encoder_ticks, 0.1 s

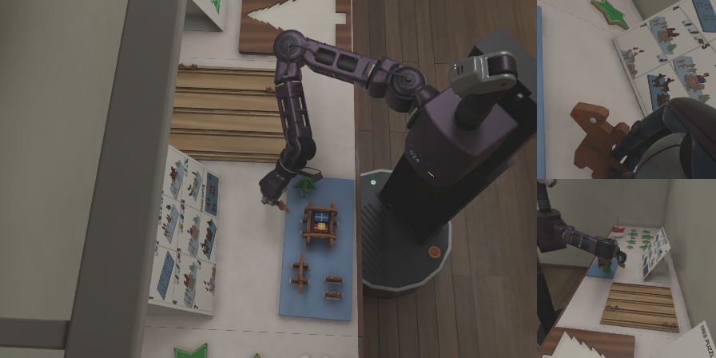R joints 82 67 -106 129 34 -59 76, 443 -203 82, 2 1 -100, 100 9 2, 5, tips 13 30 105, 20 48 106, 5 48 105, -8 34 52, -18 33 47. Torso joints 655. Base. Camera 757 178 1485, -22 -29 -93, -80 60 0
2986,2814,838,3515,2436,1382,2908,5,13,30,105,20,48,106,5,48,105,-8,34,52,-18,33,47,655,0,0,2048

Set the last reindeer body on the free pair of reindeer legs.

2987,2805,842,3521,2437,1365,2920,0,13,34,104,20,45,105,5,47,105,-8,34,52,-17,33,47,655,0,0,2048
